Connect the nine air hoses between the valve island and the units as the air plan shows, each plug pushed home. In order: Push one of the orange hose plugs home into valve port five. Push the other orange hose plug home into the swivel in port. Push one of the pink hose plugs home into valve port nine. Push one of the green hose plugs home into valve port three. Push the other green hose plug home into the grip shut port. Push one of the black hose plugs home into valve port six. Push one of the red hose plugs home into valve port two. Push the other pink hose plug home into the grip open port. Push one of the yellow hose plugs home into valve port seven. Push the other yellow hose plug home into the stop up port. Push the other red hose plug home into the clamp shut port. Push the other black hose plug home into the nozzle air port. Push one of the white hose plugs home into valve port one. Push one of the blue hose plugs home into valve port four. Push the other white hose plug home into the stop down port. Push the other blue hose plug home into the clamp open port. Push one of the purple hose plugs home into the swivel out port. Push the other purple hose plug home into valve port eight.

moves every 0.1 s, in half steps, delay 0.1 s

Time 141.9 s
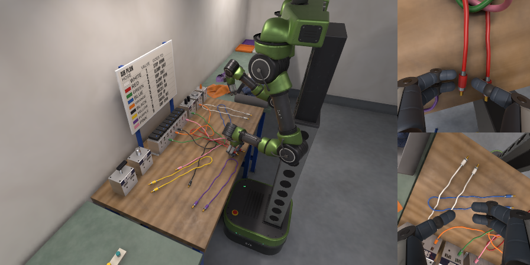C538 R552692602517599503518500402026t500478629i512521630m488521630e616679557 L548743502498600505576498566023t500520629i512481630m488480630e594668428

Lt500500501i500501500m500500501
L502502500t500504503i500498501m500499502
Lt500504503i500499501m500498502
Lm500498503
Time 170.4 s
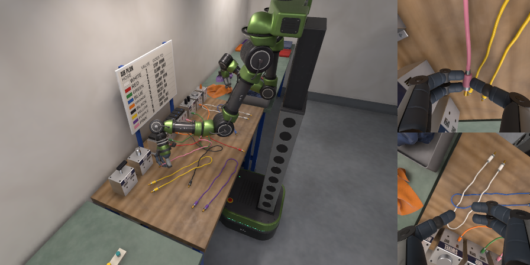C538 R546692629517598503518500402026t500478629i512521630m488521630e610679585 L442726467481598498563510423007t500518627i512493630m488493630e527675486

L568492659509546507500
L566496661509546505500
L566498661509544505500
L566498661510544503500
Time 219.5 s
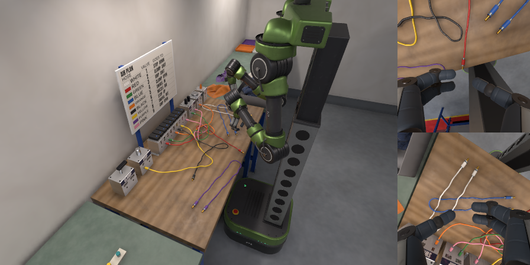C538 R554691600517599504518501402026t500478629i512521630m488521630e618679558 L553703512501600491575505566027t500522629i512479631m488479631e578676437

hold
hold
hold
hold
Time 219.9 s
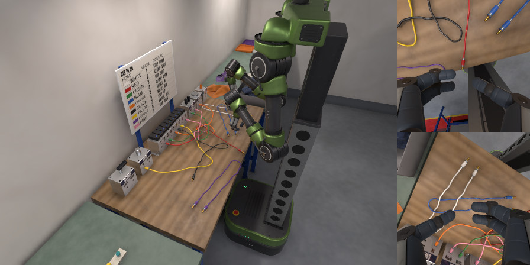C538 R554693603517598502518499402026t500478629i512521630m488521630e618679557 L552703514502599490575505566027t500522629i512479631m488479631e578676436

hold
hold
hold
hold
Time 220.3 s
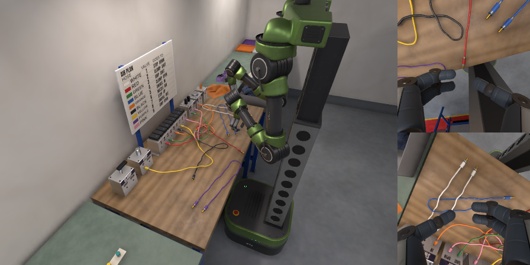C538 R554692601517599503518500402026t500478629i512521630m488521630e618679557 L552703512502600491575505566027t500522629i512479631m488479631e578676436

hold
hold
hold
R502502498 L502502498
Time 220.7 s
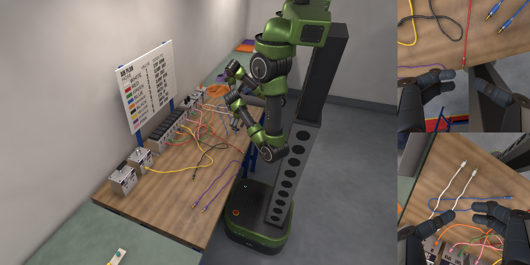C538 R554692602517598503518500402026t500478629i512521630m488521630e618679557 L552703513502600490575505566027t500522629i512479631m488479631e578676436

R502512500e500514500 L502514500e500514500
R502530500e500532500 L502530500e500532500
R502550500e502548500 L502550500e500548500
R502564500e506556497 L500564500e502554498
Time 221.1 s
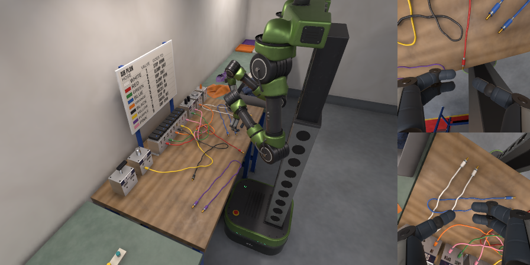C538 R554694602517599503518500402026t500478629i512521630m488521630e618681557 L552705513502600490575505566027t500522629i512479631m488479631e578677436

R500566498e506556497 L500566498e501556496
R502562498e504556500 L502564498e502556498
R502558498e500556500 L502558498e500556498
R502548500e496558500 L502548500e498558502
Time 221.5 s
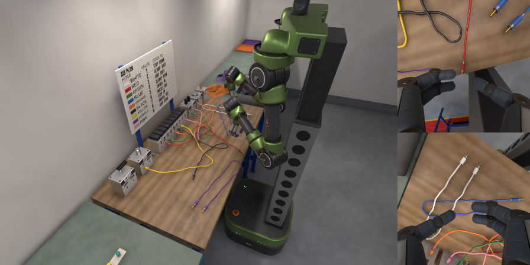C538 R554704602517598503518500402026t500478629i512521630m488521630e619690557 L552715513502600490575505566027t500522629i512479631m488479631e578686435

R500532500e492546503 L502530500e497548504
R500514500
hold
hold
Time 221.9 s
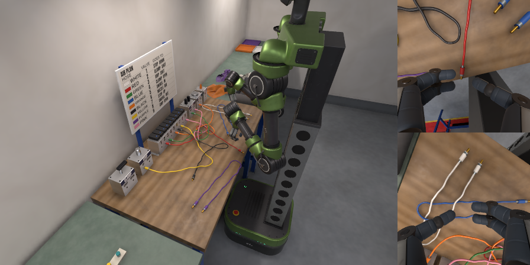C538 R554711602517599503518500402026t500478629i512521630m488521630e618698557 L552721513502600490575505566027t500522629i512479631m488479631e578694436

hold
L508540485508500499500
L514578470516500498500
L519604459520500498500
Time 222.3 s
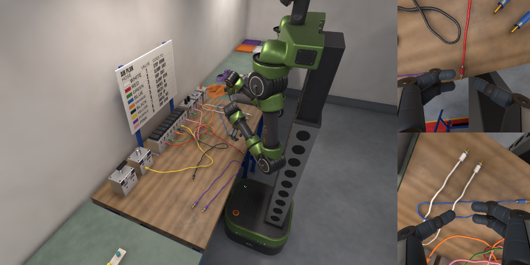C538 R554711602517599503518500402026t500478629i512521630m488521630e618698557 L552722513502600491575505566027t500522629i512479631m488479631e578694435

L521602459520500500500
L516586470
L514570480
L507544491
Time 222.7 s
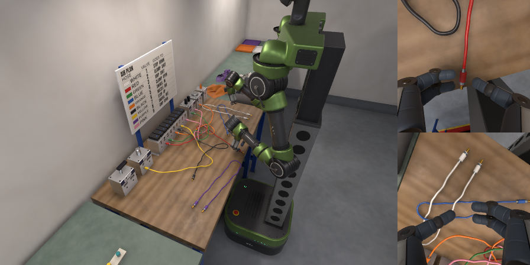C538 R554711602517599503518500402026t500478629i512521630m488521630e618698557 L555738507503600501575497566027t500522629i512479631m488479631e589688424

hold
hold
Lt500500501
hold
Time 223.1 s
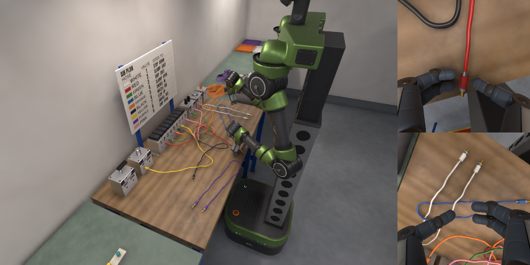C538 R554711602517599503518500402026t500478629i512521630m488521630e618698557 L556743506502600502575497566026t500522629i512479630m488479630e590686422

Li500500501
L502506498m500500501
L503506496
Lt500500502
hold
L503508496
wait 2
L503506496t500495500i500505500m500505500
hold
L503504496i500505500m500505500
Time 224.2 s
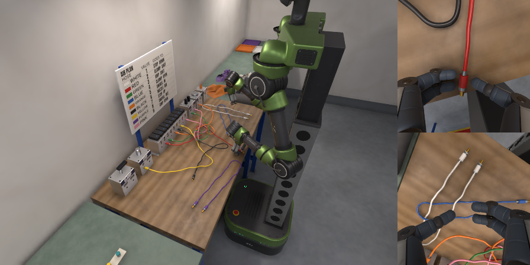C538 R554711602517599503518500402026t500478629i512521630m488521630e618698557 L556743506503600503575496566022t500520629i512481630m488481630e591686422

L501504496t500496500i500505500m500505500
Lt500496501i500505501m500505501
Lt500496501
Lt500501501i500505500m500505500
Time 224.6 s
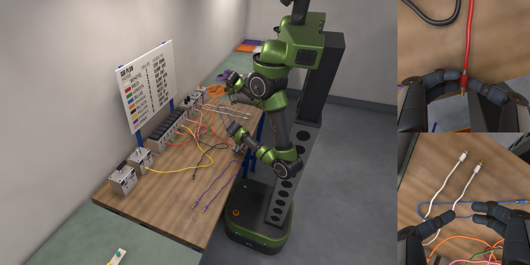C538 R554711602517599503518500402026t500478629i512521630m488521630e618698557 L556743506502600502575497566012t500515629i512486631m488486631e591686422

L502502498t500498499i500502499m500502499
L502490498500500498500t500492495i500506496m500506496
L502470498500502496500t500487491i500509494m500509494
L498432498504506498500t500486491
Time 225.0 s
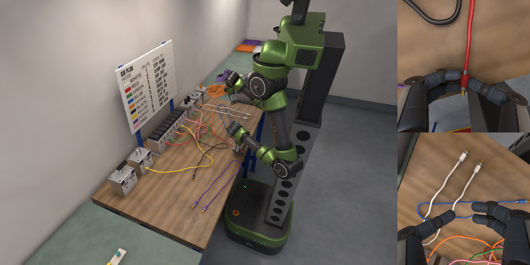C538 R554711602517598503518500402026t500478629i512521630m488521630e618698557 L557742505503600502575496566009t500514628i512488630m488488630e591686422

L492402497508512499500i500510494m500510494
L474396489509516507500
L455412481506522515500t500489494i500511494
L428444475503526528500m500511494
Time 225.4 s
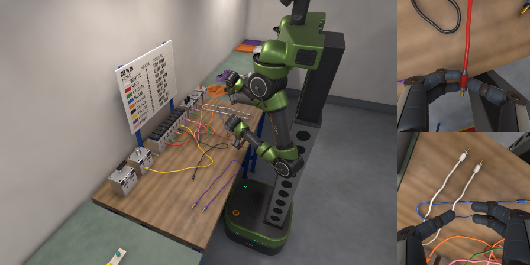C538 R554711602517599503518500402026t500478629i512521630m488521630e618698557 L554728505502600506579494561008t500512627i512488630m488488630e593686424

L404474473501530540500
L378494473501538554500
L357502469500546566500
L340502459493556575500
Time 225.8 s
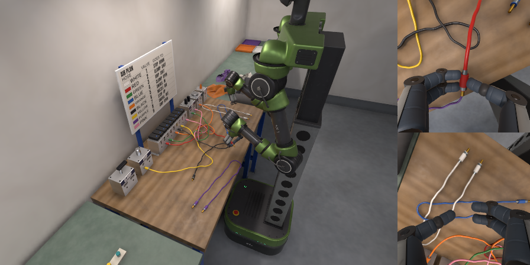C538 R554711602517599503518500402026t500478629i512521630m488521630e618698557 L538724501482598509588512546008t500512627i512488630m488488630e595688431

L326500449485564578500
L319500438471572576500
L318500426458576568500
L332500412446578555500
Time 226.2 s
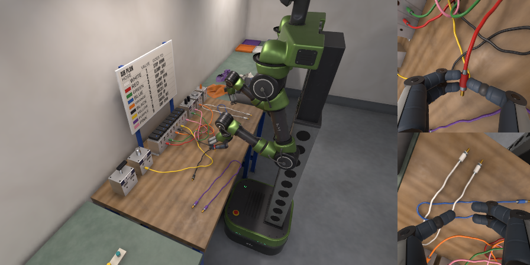C538 R554711602517599503518500402026t500478629i512521630m488521630e618698557 L510724493448584516585551512007t500512627i512488630m488488630e597690440

L354498395438578540500
L388498379432578520500
L415498369426578505500
L425498366426578489500
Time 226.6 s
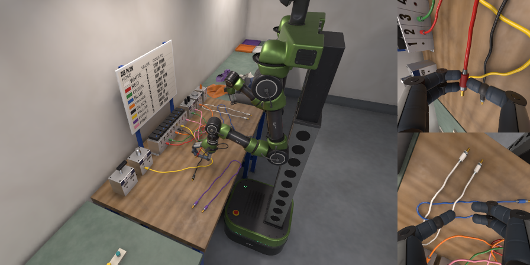C538 R554711602517599503518500402026t500478629i512521630m488521630e618698557 L487723477438577516567563460007t500512627i512488630m488488630e590694452

L420496371428578475500
L399494381435576462500
L380494396442574451500
L366494414455570443500
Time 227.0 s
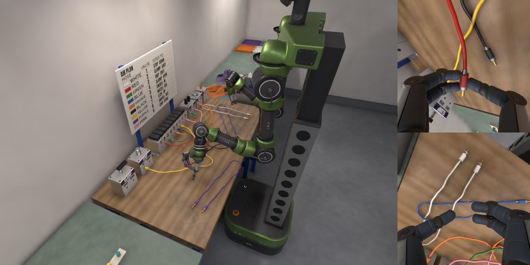C538 R554711602517599503518500402026t500478629i512521630m488521630e618698557 L474723457454588510545532417007t500512627i512488630m488488630e575697458

L360494428466566440500
L351492436475566443500
L345490438482568452500t500490495
L339492435488570465500
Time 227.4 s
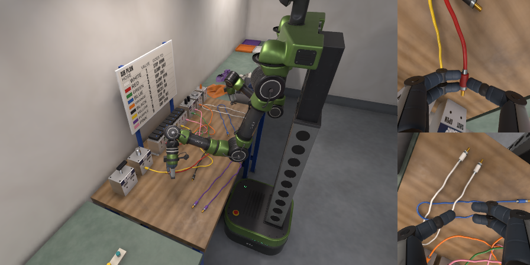C538 R554711602517599503518500402026t500478629i512521630m488521630e618698557 L452723445487599503516506401007t500512627i512488630m488488630e542695460

L336498429491572477500
L340504427493570489500
L350514428494566499500
L374530439497558504500
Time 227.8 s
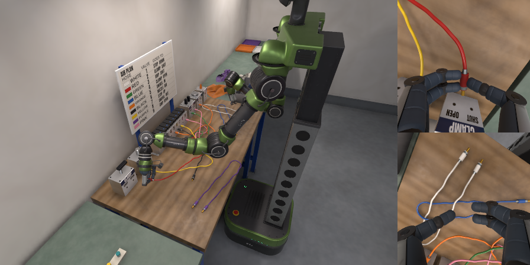C538 R554711602517599503518500402026t500478629i512521630m488521630e618698557 L426723434503600501478501402007t500513627i512488630m488489630e516684457

L402546456499548506500
L437548476501534506500
L465542490
L484528500
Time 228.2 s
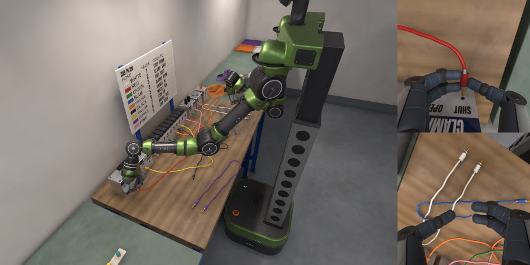C538 R554711602517598503518500402026t500478629i512521630m488521630e618698557 L411730427502600500455500411007t500513628i512488630m488489630e504676453

L494514503500504504500
hold
hold
L502498500
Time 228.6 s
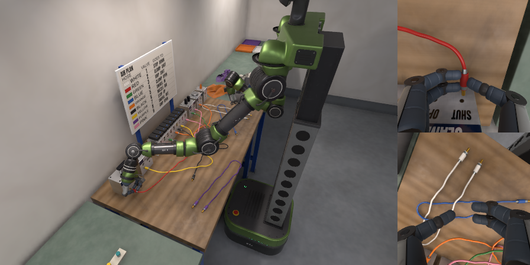C538 R554711602517598503518500402026t500478629i512521630m488521630e618698557 L409733427500600500453500412007t500513628i512488630m488489630e503675452

Li500511493
hold
hold
L504498498
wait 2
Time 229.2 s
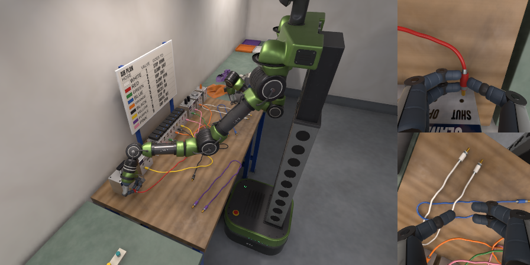C538 R554711602517598503518500402026t500478629i512521630m488521630e618698557 L409733427500600500453500412007t500513628i512488630m488489630e504675452

hold
L491498507
L482498514
L478500517
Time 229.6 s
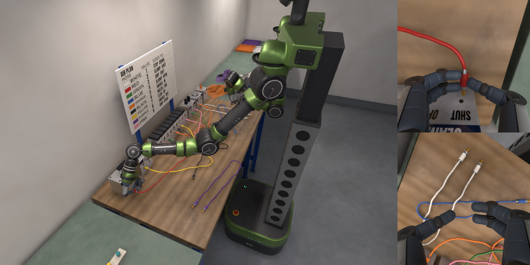C538 R554711602517598503518500402026t500478629i512521630m488521630e618698557 L409733427500600500453500412007t500513628i512488630m488489630e503675452

L482500514
L485500510
L485498508
L485498508
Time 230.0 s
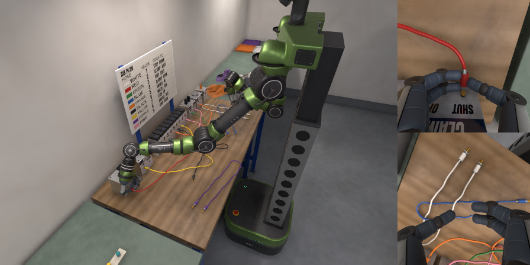C538 R554711602517598503518500402026t500478629i512521630m488521630e618698557 L405733429500600500453500412007t500513628i512488630m488489630e500672453

L485498510
hold
hold
hold
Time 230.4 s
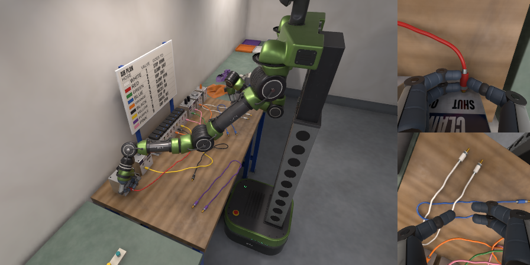C538 R554711602517598503518500402026t500478629i512521630m488521630e618698557 L403733430500600500453500412007t500513628i512488630m488489630e498670454

hold
L502496500t500492496i500509495m500508495
L506498497t500497499i500503499m500503499
L513498494t500501500i500499500m500499500
L521500491t500502500i500498500m500498500
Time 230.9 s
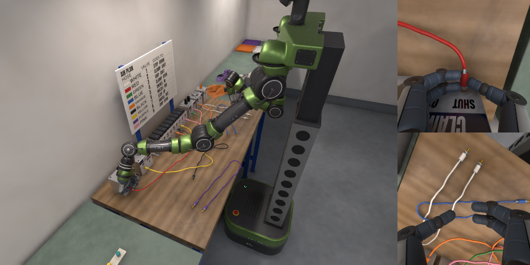C538 R554711602517598503518500402026t500478629i512521630m488521630e618698557 L403733430500600500453500412008t500513628i512487630m488489630e498670454

L521500491t500503499i500498499m500497499
Lm500498500
Lt500501500i500499500
hold
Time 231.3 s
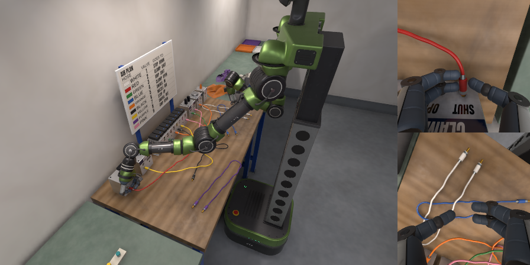C538 R554711602517598503518500402026t500478629i512521630m488521630e618698557 L406733429500600500453500412014t500516627i512485630m488486630e500672453

Lt500499500
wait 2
Lt500498502i500503501m500499501
Lt500497502i500504501
hold
Lt500496500i500505500
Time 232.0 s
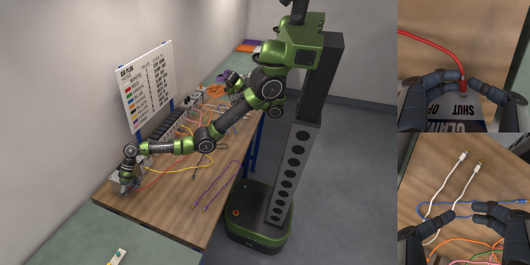C538 R554711602517598503518500402026t500478629i512521630m488521630e618698557 L406733429500600500453500412012t500514629i512487631m488485631e500672453

Lt500501500i500506500
Lt500501500
Lt500499500i500502499m500501500
L500498500t500492496i500505496m500505498
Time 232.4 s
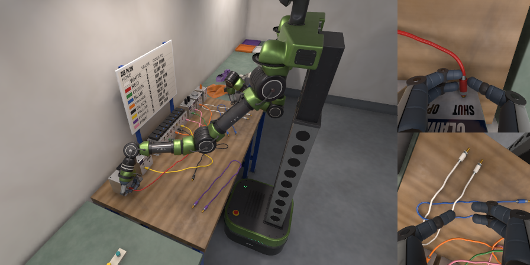C538 R554711602517598503518500402026t500478629i512521630m488521630e618698557 L406733429500600500453500412010t500514630i512490632m488485631e500672453

L498498500t500487492i500508494m500509496
L490496503t500484489i500512492m500511494
L483494508i500512493
L475492513t500487491
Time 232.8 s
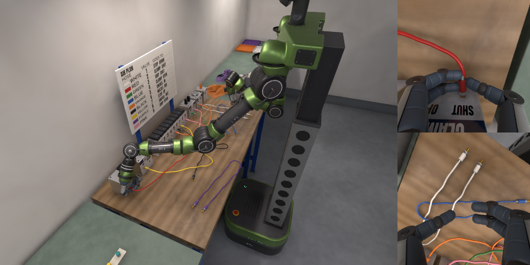C538 R554711601517598503518500402026t500478629i512521630m488521630e618698557 L406734429500600500453500412005t500510628i512490630m488487630e500672453

L472492516
L474492515
L483494510t500489494
L497494506
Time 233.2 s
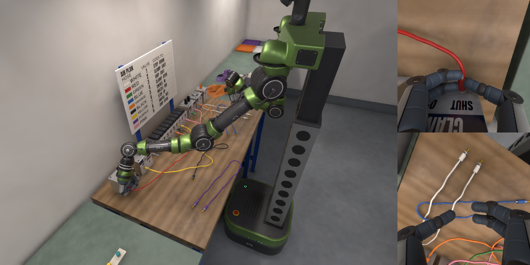C538 R554711601517599503518500402026t500478629i512521630m488521630e618698557 L404733430501600500453500412004t500509626i512490631m488486630e497669453

L506494501
hold
L506496501t500489493m500511494
L504496503
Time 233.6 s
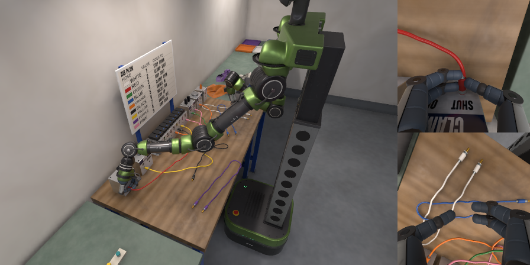C538 R554711602517598503518500402026t500478629i512521630m488521630e618698557 L404733430500600500453500412004t500509627i512490631m488486630e498670453

hold
hold
hold
L502498502
hold
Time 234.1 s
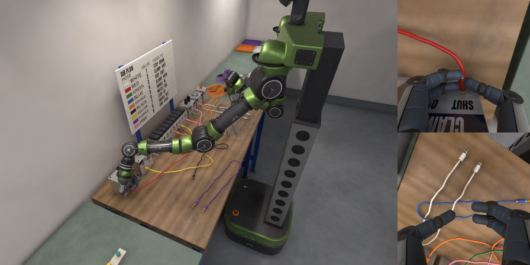C538 R554711602517598503518500402026t500478629i512521630m488521630e618698557 L404733430500600500453500412004t500509627i512490631m488487630e498671453

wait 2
R494502481500496500500 Lt500490494i500510494m500510495
R483504458500490502500 L504494500t500497498i500504497m500504497
R462506424498480502500 L506482499t500508501i500494499m500496499
R447508396497472504500 L510468497500500502500t500513502i500490499m500493500
